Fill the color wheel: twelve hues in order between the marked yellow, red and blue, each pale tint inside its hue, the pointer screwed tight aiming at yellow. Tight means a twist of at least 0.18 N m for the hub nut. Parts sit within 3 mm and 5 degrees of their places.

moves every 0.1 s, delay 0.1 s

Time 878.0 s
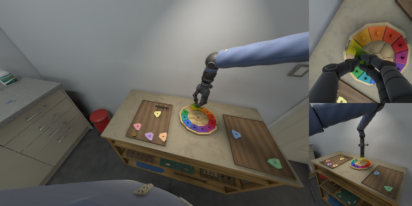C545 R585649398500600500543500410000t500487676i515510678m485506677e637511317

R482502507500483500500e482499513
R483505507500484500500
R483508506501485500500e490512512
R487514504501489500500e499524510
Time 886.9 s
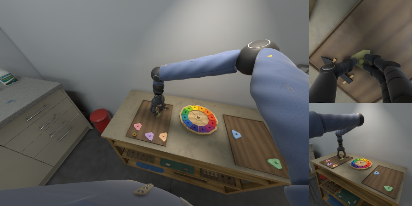C545 R506668392500600500413500450013t500482676i515518678m485517678e594538345

Rt500505500i500496500m500495500
Ri500496500m500495500
Rt500499500i500496500m500495500
Rt500498500i500501500m500495500
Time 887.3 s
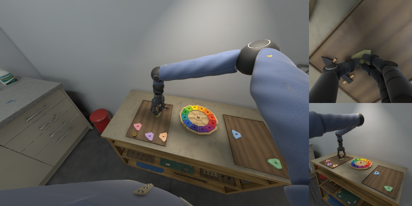C545 R506668392500600500413500450004t500486677i515514678m485511678e594538345

Rt500503499i500499499m500499499
Rt500507498i500497499m500499499
Rt500506498m500499499
R499500499i500496499
R499499499t500503499m500498499
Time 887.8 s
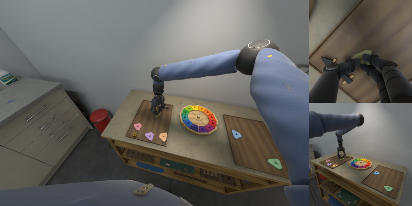C545 R506668392500600500413500450000t500488676i515513678m485509677e594538345

R499496499
R499492500
R499486500
R499481499
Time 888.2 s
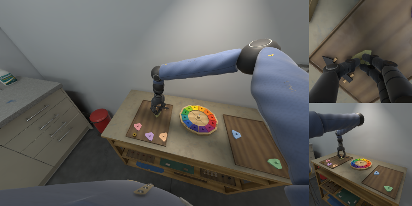C545 R506666391500600499413500450000t500488676i515513678m485508677e594538345

R500477498
R503475499500497500500
R507475499500493500500e508481494
R512478499500490500500e510480493
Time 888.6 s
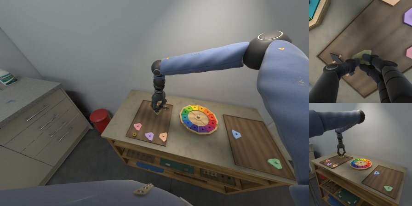C545 R508656391500600500415500447000t500488676i515513678m485508677e596532344

R516483500500487500500
R519488500500485500500
R520492500500484500500
R522494501500484500500
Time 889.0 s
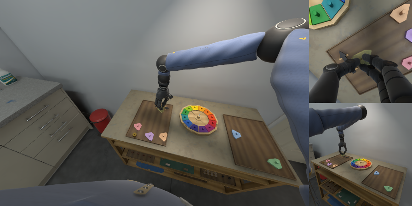C545 R515650391500600500427500431000t500488676i515513678m485508677e601524340

R523496500500483499500i500495498
R523498499500483499500
R522498499500483500500
R523498500500483500500t500503499i500497499e513491492
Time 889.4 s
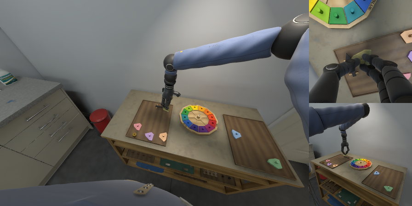C545 R526649391500600500447500415000t500488676i515512678m485508677e608520337

R524499500500482500500
R523499500500482500500
R523500499500483500500
R523499499500483500500
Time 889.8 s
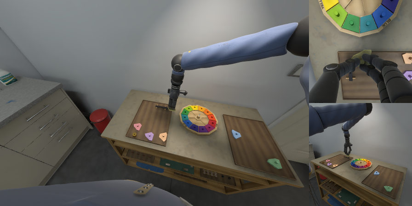C545 R536649392500600500472500404000t500488676i515512678m485508677e614516333

R523499498500482499500
R523499499500482499500
R523499499500483500500e510493492
R523498500500483500500
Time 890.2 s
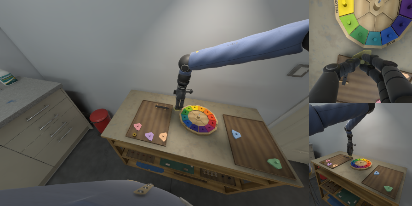C545 R548650391500600500502500400000t500488676i515512678m485508677e621512328

R523498501500483500500
R522499500500482500500
R523499500500482499500
R524498500501483499500
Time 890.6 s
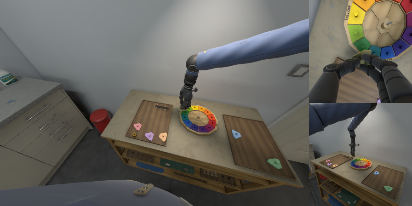C545 R558650392500600500526500403000t500488676i515512678m485508677e624509325

R523498499501483500500
R522498499500482500500
R523498499500482500500e515506492
R522499499500483500500e518510492
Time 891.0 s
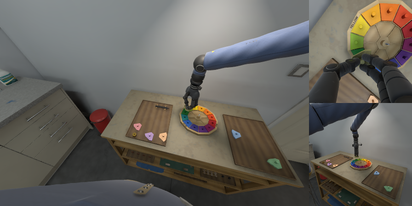C545 R570649392500600500554501416000t500488676i515512678m485508677e631507319

R523500499500483500500e513505493
R522501500500483499500e511504493
R521502500500483499500e514512493
R520504500500484499500e515514494
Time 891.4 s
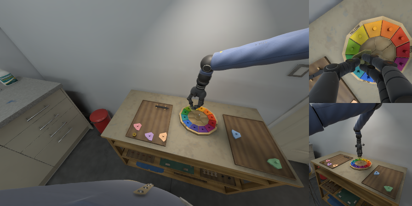C545 R578650392500600500571500430000t500489676i515512678m485508677e636508317

R519507500500485500500e514514495
R516512500500487500500e514520497
R511517501500491499500e510525501
R505519501500496499500e504521504
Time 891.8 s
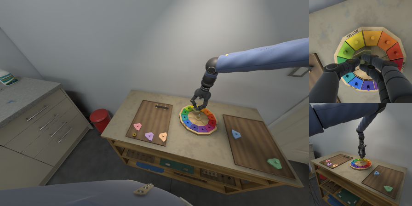C545 R587655392500600500585500447000t500489676i515512678m485508677e642514314

R501516500e501514504
R499511499
R499506499
R499503500
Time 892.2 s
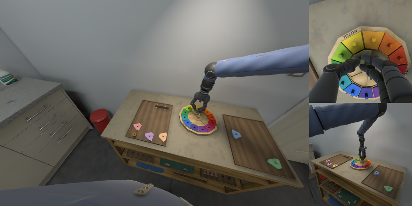C545 R588662392500600500586500448000t500489676i515512678m485508677e643520315

hold
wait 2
R499499499
R499499499500501500500
R499500499500502500500
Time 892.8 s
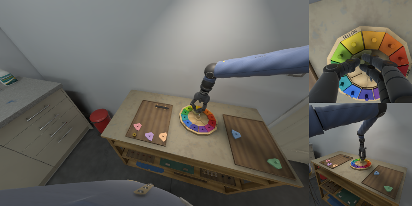C545 R588662392500600500586500448000t500489676i515512678m485508677e643521316

R499501499500502500500
R499501499
R499501499
R499501499
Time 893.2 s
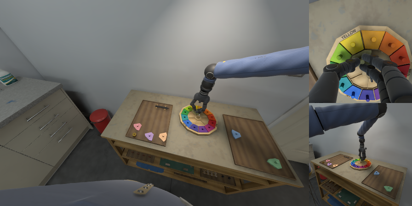C545 R588663392500600500584500446000t500489676i515512678m485508677e643522316

R499502500
R499502500
R499502500
R499501499
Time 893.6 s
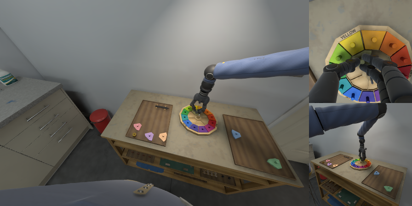C545 R588665392500600500584500446000t500489676i515512678m485508677e643523316

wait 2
Rt500503499
Rt500500499i500499499m500502500
Rt500495500i500504500m500507501
Rt500492501i500506501m500511502
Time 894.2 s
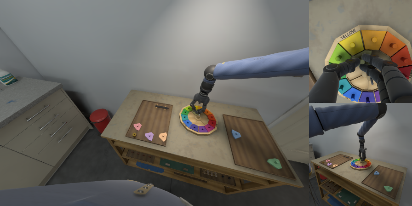C545 R588665392500600500584500446000t500488676i515513677m485508677e643524316

Rt500492501i500507501m500510501
Rt500493501i500506501m500508501
Rt500495501
Rt500496501i500503501
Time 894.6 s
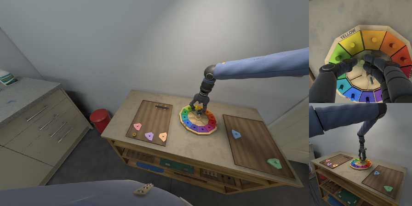C545 R588665392500600500584500446018t500479676i515519678m485520678e643523316

Ri500503500m500501500
R499497499
R499494499
R498489500t500502499i500498499m500499499
R498484500t500506498i500495499m500496499
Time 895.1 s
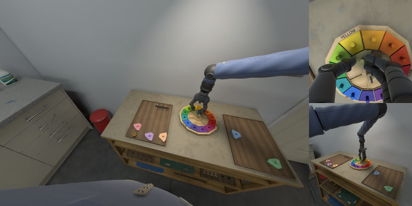C545 R588664392500600500584500446021t500477677i515521678m485520678e643523316

R497479498500502500500t500502499i500499500m500499500
R495476496500504500500t500503499i500499500m500498500
R488478492500508500500t500498501i500502501m500502501
R482483487500512500500t500499501i500500501m500501501
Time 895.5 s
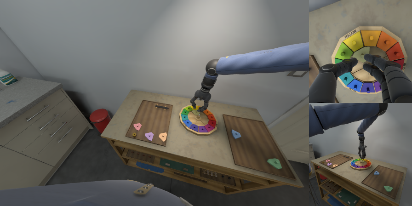C545 R587655391500600501582500443015t500481676i515519677m485518678e644518314

R478488485500515500500e499497500
R477492484499516500500
R475495483499516500500
R474497482500517500500
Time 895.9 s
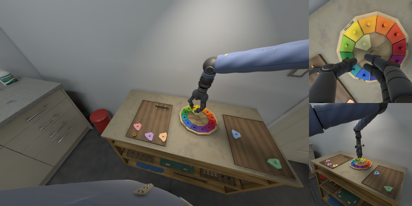C545 R578651385500600500567500426017t500479677i515519678m485519678e644516313

R474498481500518500500
R474498481499517500500
R474499481499517500500
R475499482500518500500e496505505
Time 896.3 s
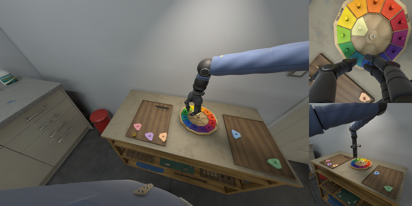C545 R565650376500600500542500409017t500479677i515519678m485519678e643519315

R476499482500518500500e495504505
R475498482499517500500
R475498482499517500500
R474498483500517500500
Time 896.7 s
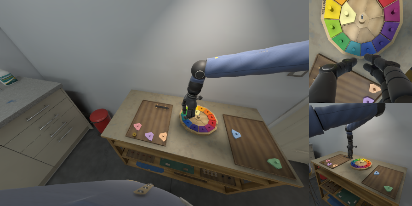C545 R556650369500600500519500402017t500479677i515519678m485519678e641519317

R475499483500518500500
R475499482500518500500
R475499482500517501500
R475499483499517501500e491505508
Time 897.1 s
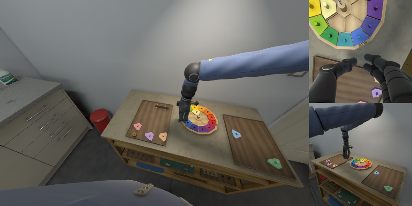C545 R544650361500600501489501401017t500479677i515519678m485519678e636523322

R475499482499518500500
R475499483500518500500
R475500482500517500500
R476500481499517500500
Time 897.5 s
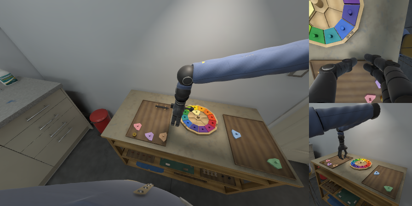C545 R535650354500600500466500406017t500479677i515519678m485519678e632524325

R475500481499517500500
R475501481500517500500e482494510
R476502482500517500500e478484509
R477502483500517500500e481491509
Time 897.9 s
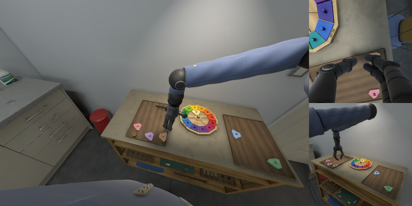C545 R525651346500600500443500418017t500480677i515519678m485519678e624524330

R479505483500516500500e485505509
R481510484499514501500e488513509
R486515488499510501500
R491518493500506500500
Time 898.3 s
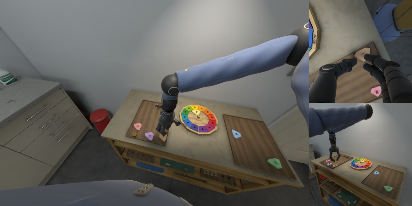C545 R517654340500600500426499433017t500480677i515519678m485519678e616524334

R494518496500503500500
R496514499
R498509500
R499506500
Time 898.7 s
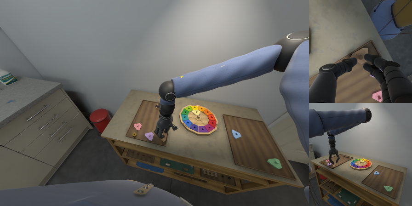C545 R515662338499600500423499436017t500480677i515519678m485519678e613531337

hold
R499500499
R499499499
hold
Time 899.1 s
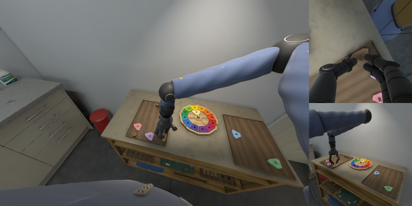C545 R515663339499600500423499436017t500480677i515519678m485519678e613532337

hold
R500503500
R501506499
R500508499501500499500
R499508500
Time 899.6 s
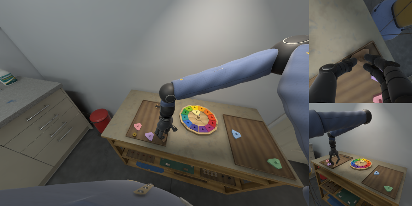C545 R516665339500600500423500436017t500480677i515519678m485519678e613534338

R498507500500500500500
R499505500
R499503500
hold
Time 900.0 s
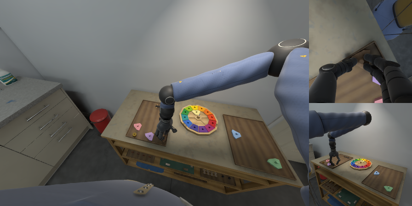C545 R516668339500600500423500436017t500480677i515519678m485519678e613536338

R498500499
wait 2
Rt500504500i500496500m500495500
Rt500505500i500495500
Rt500505500i500495500m500494500
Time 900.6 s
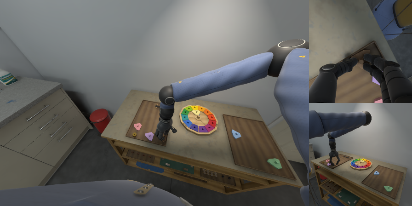C545 R516668339500600500423500436013t500481677i515517678m485517678e613536338

R499500500t500505500i500494500m500494500
Rt500505500i500495500m500494500
Rt500502500i500494500m500494500
Rt500502499i500498499m500499499
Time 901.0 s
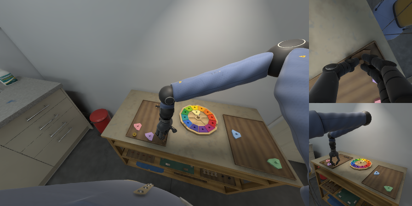C545 R516668339500600500423500436002t500486677i515512679m485510679e613536338

Rt500504498i500497498m500498498
Rt500505498i500497498
Rt500506498i500496498m500497499
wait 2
R499497499
